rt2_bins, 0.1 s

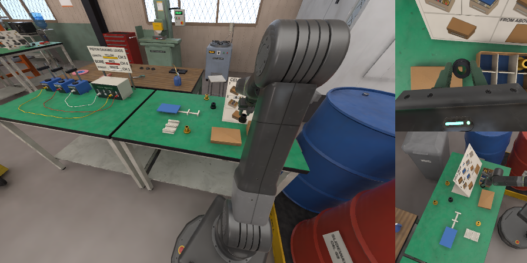R 578 217 150, 37 23 -90, 55 -84 1, 36. Base. Camera -102 51 602, 59 44 -68, 60 -80 0

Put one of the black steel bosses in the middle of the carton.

0 138 113 127 128 129 123 255 128 128 128
